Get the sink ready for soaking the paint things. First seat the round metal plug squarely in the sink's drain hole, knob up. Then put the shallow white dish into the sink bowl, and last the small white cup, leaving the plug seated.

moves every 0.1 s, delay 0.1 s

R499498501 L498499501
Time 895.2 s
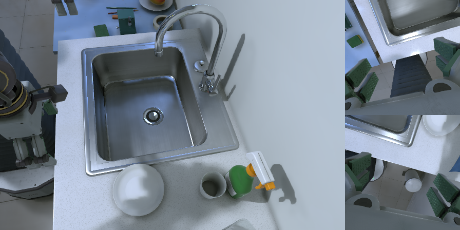C560 R439620301500600500521500402112e366605246 L432608403500600500521500402112e383591483

R499498503 L497498502500500499500
R500496506499500501500e507496503 L496498504e498497504
R500495508499500502500e509492504 L495498506499500498500e497496507
R501494509499500502500e510491504 L495497506499500498500e496496508
R501495509e509492505 L495497505499500498500e496495507
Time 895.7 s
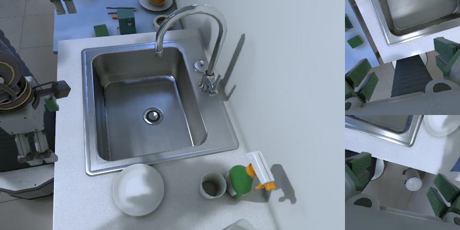C560 R440619304498600499521500402112e369602247 L430608405503600499521499402112e382589486

R501495508499500502500e509491505 L495497505499500498500e496494507
R501494510499500503500e512489506 L493497506499500498500e495495509
R503492514499500503500e514486508 L492496508499500497500e493494513
R503492516499500503500e515486509 L491497509498500496500e492494514
R503492516499500503500e515486510 L491496510498500497500e491493514
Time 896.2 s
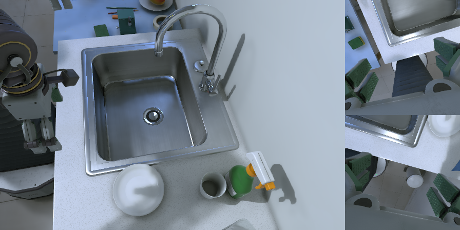C560 R441617309493600498521499402112e373597250 L427607408508600498521496402112e379587491

R503493515498500503500e514485510 L491497509498500497500e491494513
R503492515498500503500e514485511 L491496508498500497500e491495513
R507490524498500504500e521481518 L490496510498500496500e489493515
R512487538498501506460e532473529 L489495512498500495500e487493517
R515486549498501507460e535466538 L491496510
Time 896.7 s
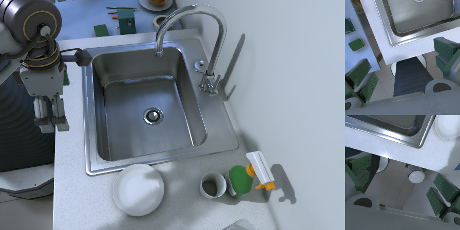C560 R444613320486599494521497402112e381589257 L422606412515599495521491403112e372583500

R517489552498502506460e531463542
R518493551499503503460e525463544 L498499501500500500500
R519495549500504501464e522470544
R519498548501505498500e522483541
R520502549501505496500e522492540 L498498501
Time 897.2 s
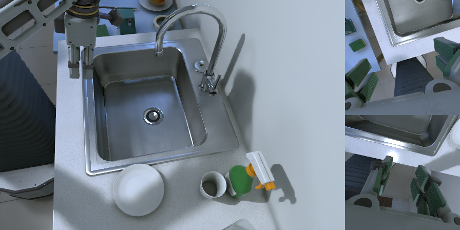C560 R454609348477597492516496401044e395570280 L421605414517598494521490403112e370582503

R521506549502506494500e521497538
R522510549502507492500e519500536
R523514547502507490500e516501533
R524517546503507488500e514502531 L498499500
R524519544502508486500e513506529
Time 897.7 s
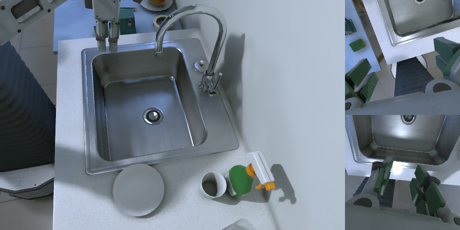C560 R466614375489599497503497400044e404567300 L421605414517598494520490403112e370582503

R526521541502508485500e513510527
R529523539502507483500
R532524536501505482500
R534525532500504482500 L499499500
R538526528499503482500e508511532
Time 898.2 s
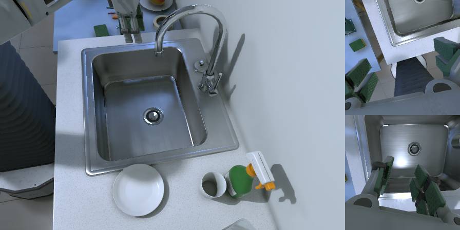C560 R484628399520598499489501401044e411571319 L421605414517598494520490403112e370582503

R541526524499501481500e507512532
R542526519499500481500e507516529
R543526514499499481500e508520527
R545526510498497482500e507523526
R546526506498496482500e507527524
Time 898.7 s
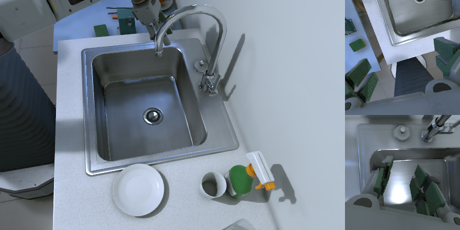C560 R505641409548588497489502401044e413576332 L421605414517598494520490403112e370582503

R547526503498495481500e506529522
R547525499498494482500e504531520
R546523496498493483500
R538520495499493485500e505538514
R527515495499495489500e501534509
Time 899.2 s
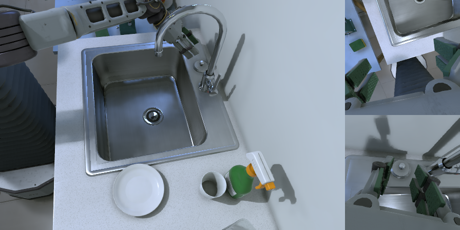C560 R531655411573569500500500400044e415591344 L421605414517598494520490403112e370582503

R515509495500497493500
hold
R499500497
hold
hold
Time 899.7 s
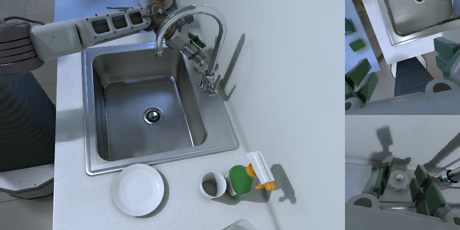C560 R537658410578563503504500400044e416598346 L421605414517598494520490403112e370582503

hold
hold
R497498498 L498498499
L498497499
hold
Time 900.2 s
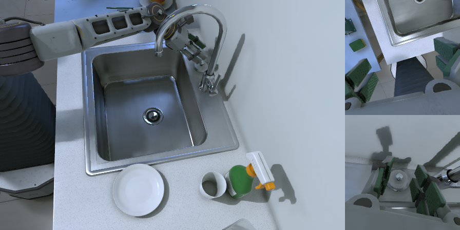C560 R537658410578562503504500400044e416598345 L421605414517598494520490403112e370582503

hold
hold
R503502499
R508506499
R510511500
R509513500
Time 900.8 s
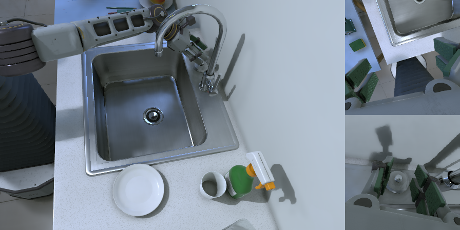C560 R539660410578563503504500400044e415602348 L421605414517598494520490403112e370582503

R506513499
R501511499
R497508499
R496503498
R495500498
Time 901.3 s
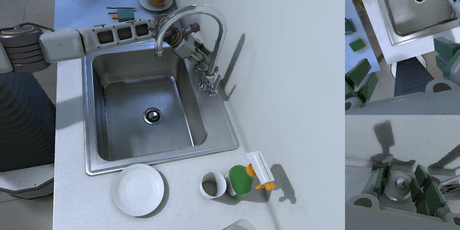C560 R543668410578563503504500400044e411614360 L421605414517598494520490403112e370582503

hold
hold
R495497497500500500460
R495497497500500500460
R494498498500500500460
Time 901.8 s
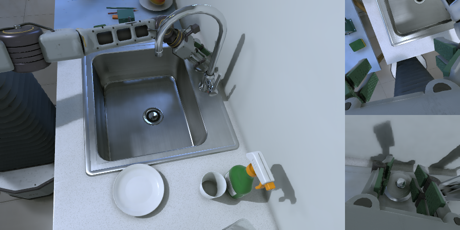C560 R544668410578563503504500400040e409616363 L421605414517598494520490403112e370582503

R494498498500500500467
hold
hold
hold
R495494498
R495489498e504492489
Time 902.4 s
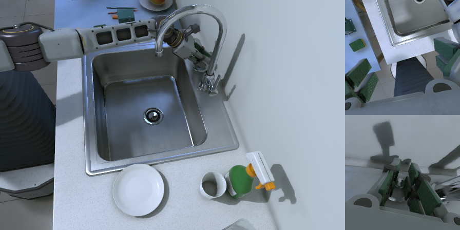C560 R544668410578563503504500400018e409616364 L421605414517598494520490403112e370582503

R494481497e509483481
R494476495e507482484
R495473496
R495482497
R496488498 L499499500
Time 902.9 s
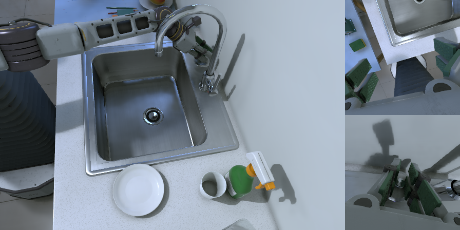C560 R543660410578563503504500400018e413607356 L421605414517598494520490403112e370581503

R496494499
hold
hold
hold
hold
R489498495500502499500
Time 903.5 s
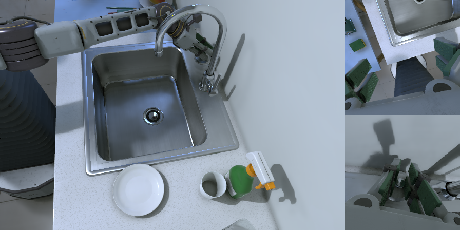C560 R543657410578563503504500400018e413606355 L421605414517598494520490403112e370582503

R483500491500505499500
R480501487500507500500
R475503485500509501500
R471504483500510501500
R469504482500511500500
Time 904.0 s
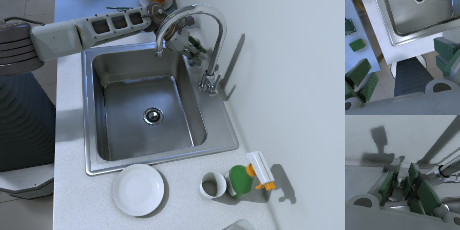C560 R535659406578562495494500400018e416597344 L421605414517598494520490403112e370582503

R463506478500514500500
R456510474500517500500
R453514472499519501500
R453517471499519501500
R455521472500519500500e502511488
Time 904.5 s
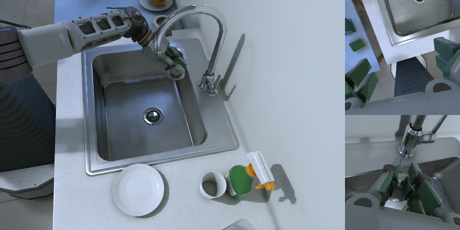C560 R515664393574562475468500405018e416590332 L421605414517598494520490403112e370582503

R456524473500518500500e502516487
R458527474499516501500e501514490
R459528474499513501500e501512491
R459528474500510500500e501513488
R460528475500507500500e500511486
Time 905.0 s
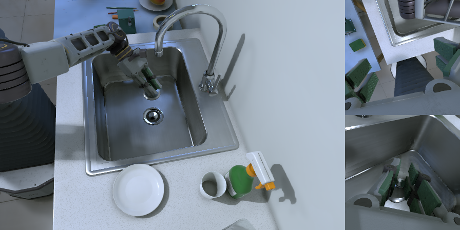C560 R492678378564562455442500419018e417594323 L421605414517598494520490403112e370582503

R468522480500504500500
R477515486500503501500e500512491
R487508493e500512494
hold
R499499500
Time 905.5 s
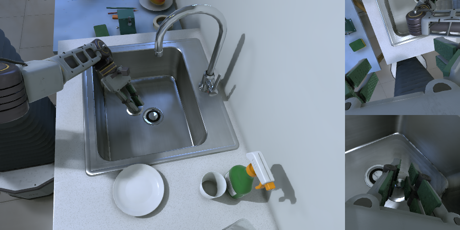C560 R478689368560563450436500423018e417599316 L421605414517598494520490403112e370582503

hold
hold
hold
R499498501
hold
hold
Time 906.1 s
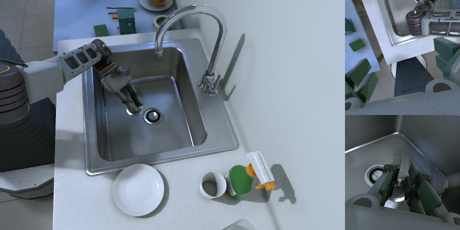C560 R478689368560563450436500423018e417599316 L421605414517598494520490403112e370582503

R499498500
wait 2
R506502502
R513508504
R519513506
R524516507
